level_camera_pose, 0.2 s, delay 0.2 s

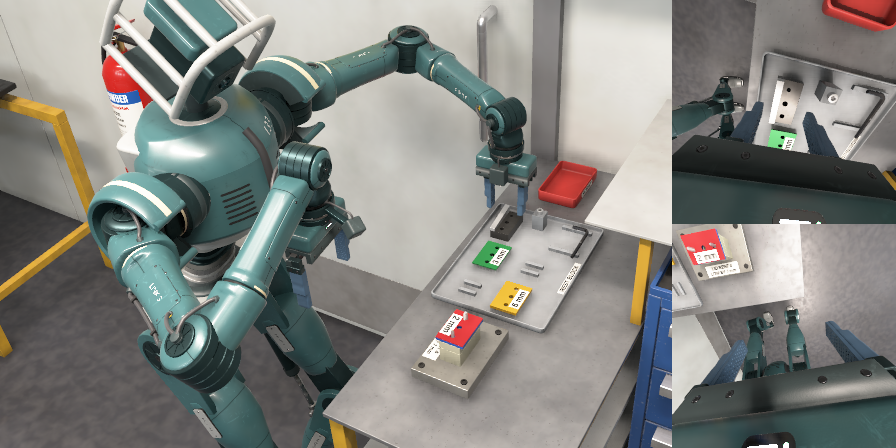R -125 859 1006, 0 100 0, -50 0 -87, 110. L 221 1050 1398, 0 100 0, 84 0 -55, 56. Base. Camera 1117, -7 60 80, 99 12 0
R469715501500600500450500413110 L555763600500600500584500445056 B500500500

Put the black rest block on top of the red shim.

L556766599500600501584501445048
